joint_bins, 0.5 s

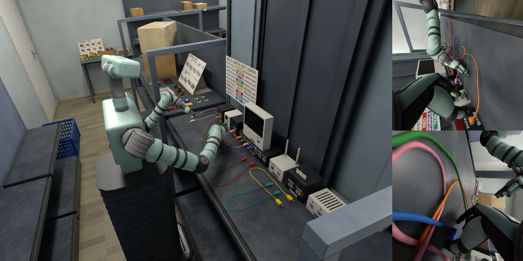R joints 51 15 -47 72 85 -51 -76, 534 90 10, 64 30 -71, -43 90 0, 26, tips 12 14 105, 12 69 105, 6 37 62. L joints 12 23 11 130 82 -106 -36, 436 259 116, 67 17 -72, -25 97 0, 14, tips 13 -21 104, 13 -58 105, 5 -37 62. Torso joints 387. Base. Camera -10 -1087 882, 27 80 -53, 93 -36 -7

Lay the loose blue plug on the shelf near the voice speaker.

130 131 128 135 127 125 136 22 128 139 126 129 117 126 128 128 125 128 128 128 129 128 128 128 46 128 128 128 128 128 128 128 128 128 128 128 128 128
